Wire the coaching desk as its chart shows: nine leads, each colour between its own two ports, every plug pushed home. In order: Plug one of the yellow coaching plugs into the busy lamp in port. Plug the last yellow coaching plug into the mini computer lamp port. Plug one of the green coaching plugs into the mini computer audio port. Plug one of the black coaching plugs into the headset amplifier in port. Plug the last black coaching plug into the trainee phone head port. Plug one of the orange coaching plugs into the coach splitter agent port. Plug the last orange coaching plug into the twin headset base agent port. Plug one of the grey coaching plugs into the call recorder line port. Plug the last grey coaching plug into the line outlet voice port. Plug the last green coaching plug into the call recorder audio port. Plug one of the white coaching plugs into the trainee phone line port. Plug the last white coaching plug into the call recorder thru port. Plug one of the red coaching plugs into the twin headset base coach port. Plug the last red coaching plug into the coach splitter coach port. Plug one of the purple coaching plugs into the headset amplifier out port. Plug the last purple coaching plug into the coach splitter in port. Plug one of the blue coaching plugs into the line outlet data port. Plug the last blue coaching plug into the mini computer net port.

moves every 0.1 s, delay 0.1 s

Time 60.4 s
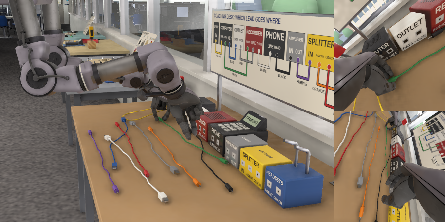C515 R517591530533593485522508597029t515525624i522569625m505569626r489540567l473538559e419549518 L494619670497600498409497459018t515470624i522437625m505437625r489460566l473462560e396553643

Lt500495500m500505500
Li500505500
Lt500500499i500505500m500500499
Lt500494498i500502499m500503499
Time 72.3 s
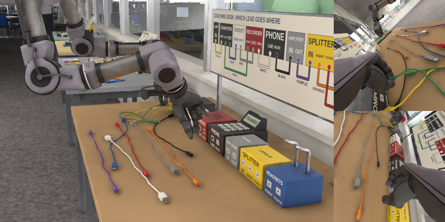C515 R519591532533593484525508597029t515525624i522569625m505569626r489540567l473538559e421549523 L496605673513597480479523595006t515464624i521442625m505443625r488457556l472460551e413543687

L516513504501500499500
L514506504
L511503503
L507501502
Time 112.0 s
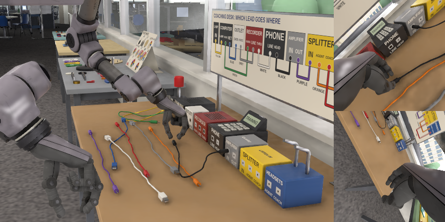C515 R460591421513593466584508554029t515525624i522569625m505569626r489540567l473538559e381549481 L507615596497600500401497485011t516464623i522438625m505437625r489460565l473462558e422534635

L500511499t499509502l500500502
L501507500
hold
hold
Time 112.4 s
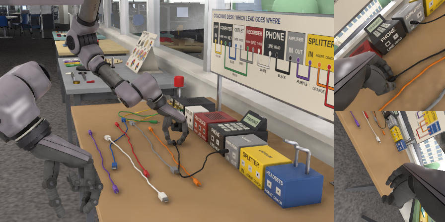C515 R460591421513593466584508554029t515525624i522569625m505569626r489540567l473538559e381549481 L508619595497600500401497485018t515470624i522437625m505437625r489460566l473463560e423535633

L499501500i500498501
hold
Lm500498500
hold
Lt500499501i500500501m500501501
Lt500496500i500503500m500504500
L499501500i500504500m500505500
Lt500495500i500505500m500506500
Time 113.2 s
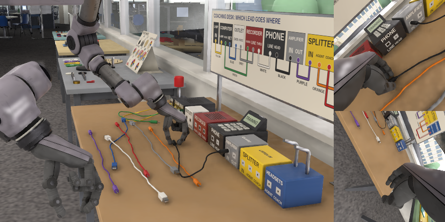C515 R460591421513593466584508554029t515525624i522569625m505569626r489540567l473538559e382549481 L508619595497600500401497485015t515468624i522439625m505438625r489460566l473463560e423535633

Lt500496500i500505500m500505500
Lt500501500i500505500m500503500
Lt500498499i500502499
Lt501489497i500505498m500505498r500500498l500500499
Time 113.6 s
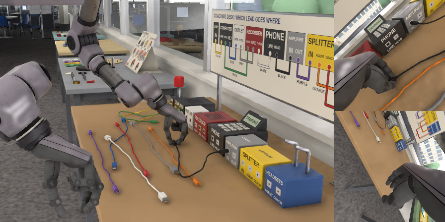C515 R460591421513593466584508554029t515525624i522569625m505569626r489540567l473538559e381549481 L508619595497600499401497485010t515468625i521442626m505442626r489460566l473463560e423535633

Lt502480493i499508497m500508496r500500497l500500497
Lt503475491i499510496m500510495
Lt503477491i499511496r500500497
Lm500511495r500500497l500500498
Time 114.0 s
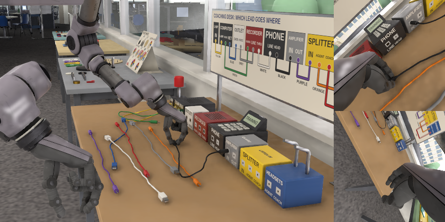C515 R460591421513593466584508554029t515525624i522569625m505569626r489540567l473538559e381549481 L508619595497600500401497485007t515465624i521443625m505443625r489460563l473463557e423535633

Ll500500498
Lr500500497l500500498
Ll500500498
L499500500r500499497l500499498
L499496500
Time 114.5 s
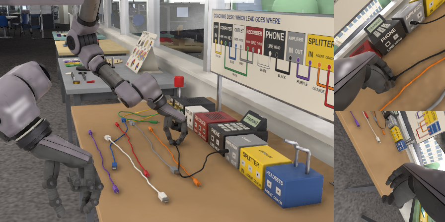C515 R460591421513593466584508554029t515525624i522569625m505569626r489540567l473538559e381549481 L508619595497600500401497485007t515464624i521443625m505443625r489460559l473463554e423535633

L500489500
L501478498i499512495m500511494r500499498l500499498
L502469496500503501500
L504465493499509504500
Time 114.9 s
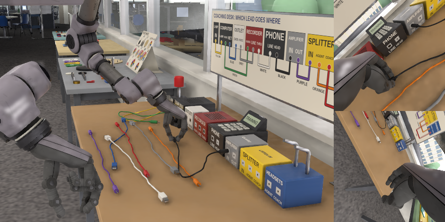C515 R460591421513593466584508554029t515525624i522569625m505569626r489540567l473538559e381549481 L508612595497600499401497485006t515464624i521443625m505443625r488459557l473461552e422533635

L506467491499514506500r500498499l500499499
L507474491499517506500
L506481491498518505500
L506486491498519505500
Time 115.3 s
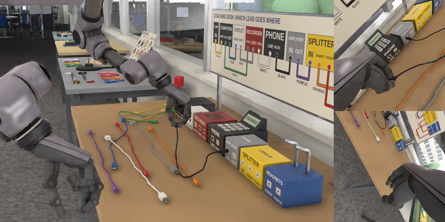C515 R460591421513593466584508554029t515525624i522569625m505569626r489540567l473538559e381549481 L510601592490599499401490503006t515464624i521443625m505443625r488457555l472460551e428530643

L506489491498519504500
L507492491497519503500
L507493491497518503500
L507495492497518502500
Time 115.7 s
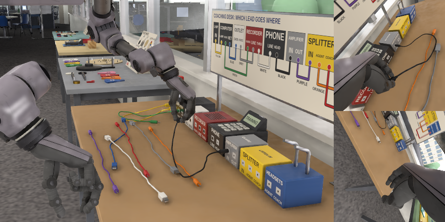C515 R460591421513593466584508554029t515525624i522569625m505569626r489540567l473538559e382549481 L512596588484599500406485531006t515464624i521443625m505443625r488457555l472460551e441525652

L506496491496518501500
L506497491496519500500
L507498492496519500500
L507498492495518499500
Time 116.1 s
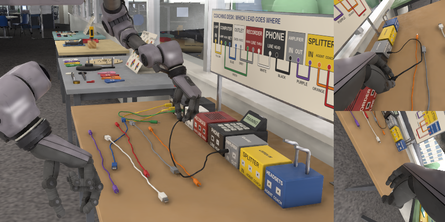C515 R460591421513593466584508554029t515525624i522569625m505569626r489540567l473538559e381549481 L514594584482598500419485556006t515464624i521443625m505443625r488457555l472460551e453519658

L507499492494518498500
L507500491494518497500
L507500491494517496500
L507501491493516494500
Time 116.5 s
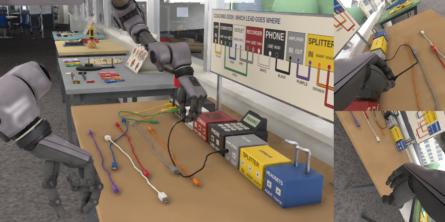C515 R460591421513593466584508554029t515525624i522569625m505569626r489540567l473538559e382549481 L518594580485599497437493577006t515464624i521443625m505443625r488457555l472460551e463514660

L507501491492516493500
L507502491492515493500
L507502491493514492500
L507502491494511491500
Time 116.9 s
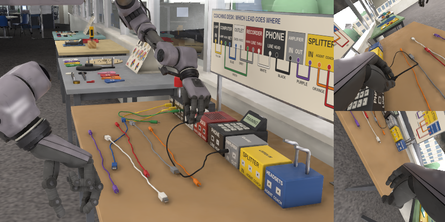C515 R460591421513593466584508554029t515525624i522569625m505569626r489540567l473538559e381549481 L521594576493599489457507590006t515465624i521443625m505443625r488457555l472460551e468513660

L505502493494509492500
L504501495495506494500
L503501497497504495500
L502501497498503497500
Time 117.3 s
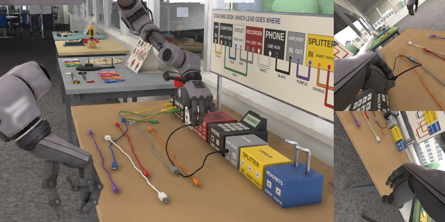C515 R460591421513593466584508554029t515525624i522569625m505569626r489540567l473538559e381549481 L524595573503598481471519594006t515465624i521443625m505443625r488457555l472460551e470514659

L501501497498502497500
hold
hold
hold
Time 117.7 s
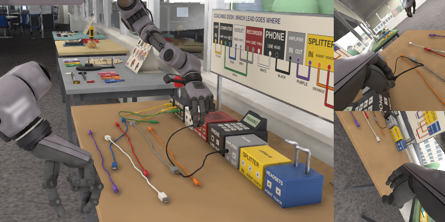C515 R460591421513593466584508554029t515525624i522569625m505569626r489540567l473538559e382549481 L525595572507597478475522594006t515465624i521443625m505443625r488457555l472460551e470515659

hold
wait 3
L500504500500500499500
L500509500
L501517500501500498500
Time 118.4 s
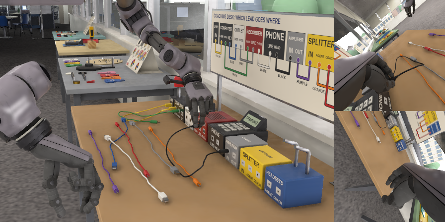C515 R460591421513593466584508554029t515525624i522569625m505569626r489540567l473538559e381549481 L525596572507597479475523594006t515465624i521443625m505443625r488457555l472460551e469516658

L503524500501500496500
L506529501501500496500t502478492m500510495
L510529503501501497500
L514521504501501498500
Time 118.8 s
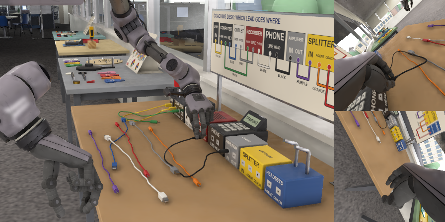C515 R459591421513593466584508554029t515525624i522569625m505569626r489540567l473538559e382549481 L527607572512597480477523595006t515465624i521443625m505443625r488457555l472460551e464525652

L516513504501501498500
L513507504
L510503504
L508501503
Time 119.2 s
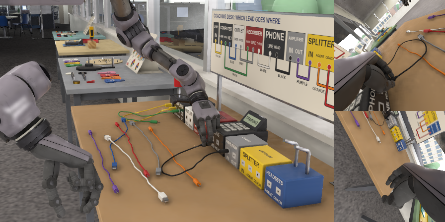C515 R460591421513593466584508554029t515525624i522569625m505569626r489540567l473538559e382549481 L533612574514597480478522595006t515465624i521443625m505443625r488457555l472460551e467529648

L506500502
L504500501
L504500501
L504500501500499500500
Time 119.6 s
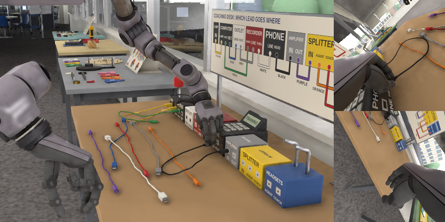C515 R460591421513593466584508554029t515525624i522569625m505569626r489540567l473538559e381549481 L535612574514597480478522595006t515465624i521443625m505443625r488457555l472460551e469528647

L503499501500499499500
L503499501501498497500
L503498501501498496500
L503498500501498496500
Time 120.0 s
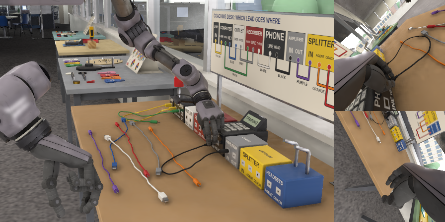C515 R459591421513593466584508554029t515525624i522569625m505569626r489540567l473538559e381549481 L536612575516597482477522595006t515464624i521443625m505443625r488457555l472460551e469528647

L504497501501499496500
L504498501500500497500
hold
hold
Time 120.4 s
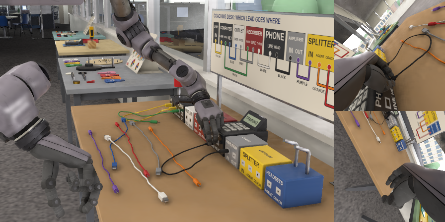C515 R459591421513593466584508554029t515525624i522569625m505569626r489540567l473538559e381549481 L537612575520596482477522595006t516464624i521442625m505444625r488457555l472460551e467529648

hold
hold
L504499501500502499500
L506499502500503499500t502471486i499516493m500513493
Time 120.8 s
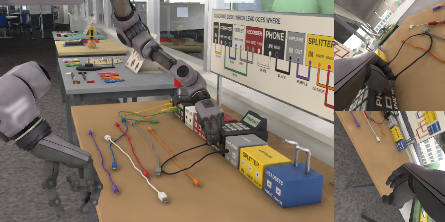C515 R459591421513593466584508554029t515525624i522569625m505569626r489540567l473538559e381549481 L537612575521596482477523595006t516464624i521442625m505444625r488457555l472460551e467529648

L506499502t502469485i499518493m500514493
Lt502468484i498519492m500515492
L503499500501499500500t502469485
L501499499501497500500t501476490i499515494m500512494
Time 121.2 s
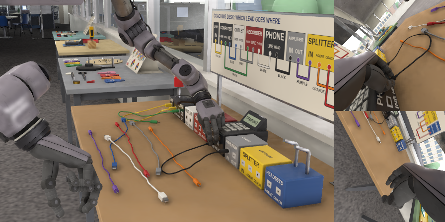C515 R459591421513593466584508554029t515525624i522569625m505569626r489540567l473538559e381549481 L537612575520596482479522595005t516463624i521442626m505444625r488457555l472460551e468528648

Lt500492497i500505498m500504498
L501499500t501500500i500499500m500499500
Lt501500500
Lt500500499i500499500m500499500
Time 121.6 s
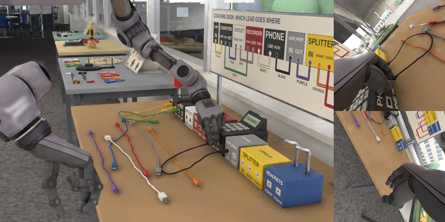C515 R460591421513593466584508554029t515525624i522569625m505569626r489540567l473538559e382549481 L538611575521596483477522595009t517466624i522441626m505442625r488457555l472460551e467529648

Lt500500499i500499500m500499500
Lt499502500i500497500m500497500
Lt500503500i500496500m500496500
Lm500497500
hold
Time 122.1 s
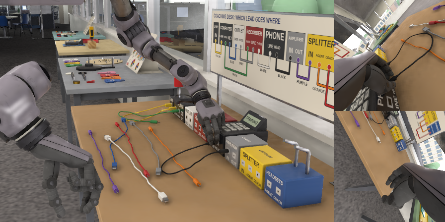C515 R460591421513593466584508554029t515525624i522569625m505569626r489540567l473538559e382549481 L538611575521596483477522595015t516468624i522437626m505439625r488457555l472460551e467529648

L499500500500500499500t499500500m500499500r500502505l500501504
L496503499500498498500i500501500r500501505
L493505498501497497500r500501505l500501504
Lt500500501r500501505l500501505
L498501500500499499500r500501505
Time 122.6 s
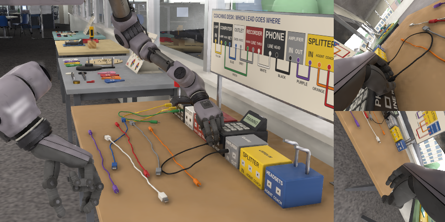C515 R459591421513593466584508554029t515525624i522569625m505569626r489540567l473538559e381549481 L536613575524596484475522594016t515468624i522437626m505438625r488458561l473461555e463531646

Lr500501504l500501504
Lt500498500i500503500m500502500r500501503
Lt500495500i499506500m500505500
Lt500494500i499507500m500505500
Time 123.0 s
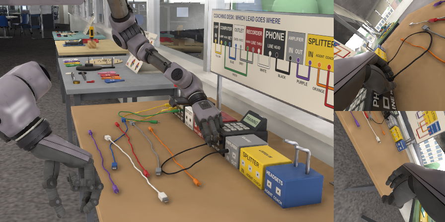C515 R460591421513593466584508554029t515525624i522569625m505569626r489540567l473538559e381549481 L536613575525596484475522594015t515468625i522438626m505438625r489459565l473462559e463531646

Lt500494500i499507500m500505500
Lt500493497i500505498m500503498
L500500500t502480492i499511495m500508495r500500497l500500498
Lt504468485i499516492m500514492
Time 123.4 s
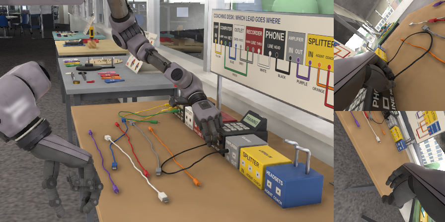C515 R460591421513593466584508554029t515525624i522569625m505569626r489540567l473538559e381549481 L536613575525596484475522594009t515466626i521442627m505442626r489460566l473462560e463530646

Lt505466483i499518492m500515492r500500497l500500497
Lt505467484r500500497
Lr500500497l500500498
Lr500500497l500500498
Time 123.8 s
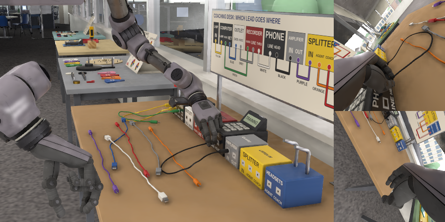C515 R460591421513593466584508554029t515525624i522569625m505569626r489540567l473538559e381549481 L536613575524596484475522594006t515463624i521443625m505442625r489460563l473462557e463531646

Lr500500497l500500498
hold
Lr500499497l500499498
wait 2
L501500501r500499499l500499498
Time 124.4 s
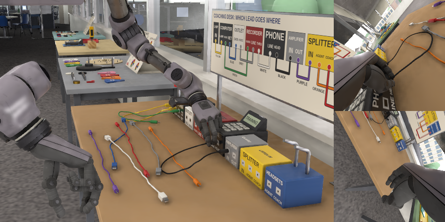C515 R459591421513593466584508554029t515525624i522569625m505569626r489540567l473538559e381549481 L536613575525596484475522594006t515463624i521443625m505442625r488459557l473462553e463531646

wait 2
Lr500499499l500499499
hold
L502499502500501500500
L506499503500504500500
L509499505500505500500
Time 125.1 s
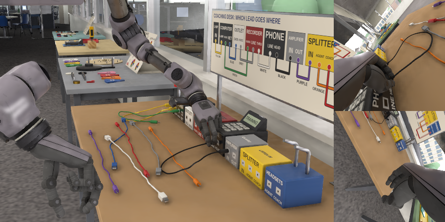C515 R459591421513593466584508554029t515525624i522569625m505569626r489540567l473538559e381549481 L536613575524596484475522594006t515463624i521443626m505442625r488457556l472460551e463530647

L511499505500505499500
L512498505501505499500
L513498505501504499500
L512498505
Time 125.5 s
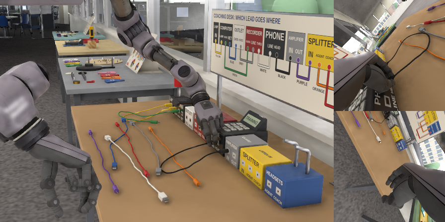C515 R459591420513593466584508554029t515525624i522569625m505569626r489540567l473538559e381549481 L537613576522596482482522596006t516463624i521442626m505442625r488457556l472460551e468528648

L510499504500501499500
hold
hold
hold
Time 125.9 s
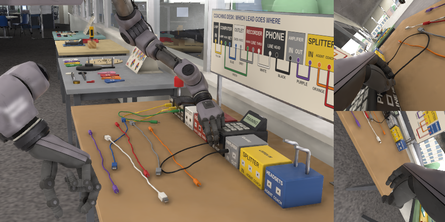C515 R459591420513593466584508554029t515525624i522569625m505569626r489540567l473538559e381549481 L538612576522596481485523596006t517462624i521441626m505442625r488457556l472460551e471527648

L505500502501495499500
L501499500501492499500t501476490i499515495m500511495
L500499500501494500500t500492497i500505498m500504498
L502499500500497500500t501500500i500499500m500501500
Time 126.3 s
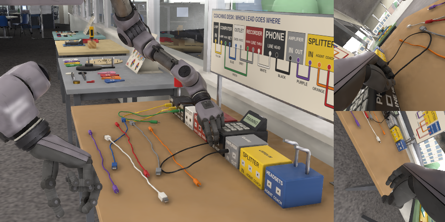C515 R459591421513593466584508554029t515525624i522569625m505569626r489540567l473538559e382549481 L538612576524596483480522595006t517463624i521441626m505442625r488457556l472460551e467529648

Lt501500500m500500499
Lt501500500i500499500m500499500
Li500499500
Lt500502499i500497500m500497500
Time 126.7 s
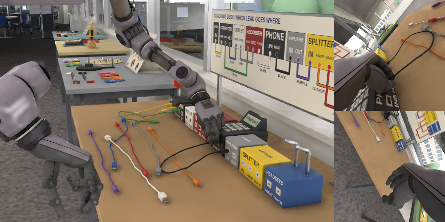C515 R460591421513593466584508554029t515525624i522569625m505569626r489540567l473538559e382549481 L538612576524596483477522595011t518465624i522439626m505440625r488457556l472460551e466529647

L500500500t499507499i501493499m500493499r500501503l500501502
Lt498510500m500492500r500502506l501502505
Lt498507500i500496499m500495500r500503507l501503506
Lt498503501i500499500m500499501r500501506l500501505
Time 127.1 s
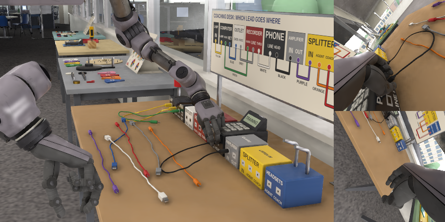C515 R460591421513593466584508554029t515525624i522569625m505569626r489540567l473538559e382549481 L538612576524596483477522595024t516472624i522433625m505433625r488459560l473462554e466529647

Lr500500505l500500504
hold
Lt500499500r500500502
L500500500
Lt500501500i500499500m500499500r500500502
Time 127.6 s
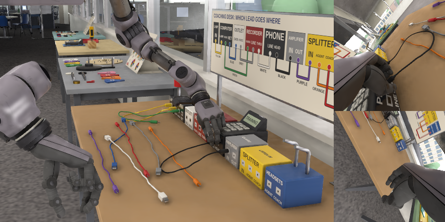C515 R460591421513593466584508554029t515525624i522569625m505569626r489540567l473538559e381549481 L538612576524596483477522595026t515474625i522433625m505433625r489460565l473462559e466529647

R500500500501502500500 L498497499t500502500m500498500
R501501500501503500500 L495494499r500500502
R502503501502506500500 L492491498i500499500
R502504501503509501500 L490488496r500500499
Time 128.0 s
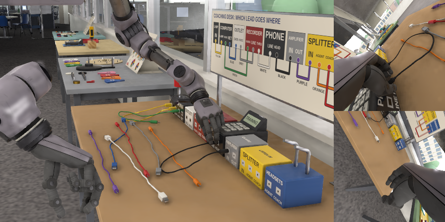C515 R460591421512593466586508551029t515525624i522569625m505569626r489540567l473538559e382550481 L536610575524596483477522595029t515475625i522432625m505431625r489460567l473462559e465528648

R503505501504512501500 L489487491500499500500r500500499
R504505501505514501500 L489489486501497501500
R504505501505516501500 L490490481501494503500
R504506501505517501500 L491491477502492504500
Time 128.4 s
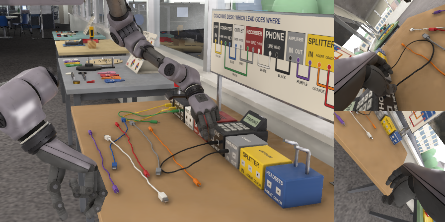C515 R461593421504596471594506535029t515525624i522569625m505569626r489540567l473538559e384550484 L532605571523596485474521594029t515475625i522431625m505431625r489460566l473462559e460529649

R504507501505517501500 L493492475503489504500
R504506501505517501500 L494494473503486505500
R504506500505517501500 L496496473503484505500
R504507500506516500500 L498497475503483505500
